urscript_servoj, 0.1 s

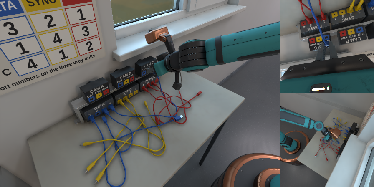R joints -42 -3 118 124 -23 -112, 629 413 153, 77 26 -59, -31 95 1, 14. Camera 131 655 506, 70 -26 -66, -37 -93 -3
servoj([-0.7306, -0.0526, 2.0572, 2.1702, -0.3976, -1.9506])
rq_move(223)

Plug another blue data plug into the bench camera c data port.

servoj([-0.7252, -0.0226, 2.0808, 2.0468, -0.3693, -1.8277])
rq_move(255)
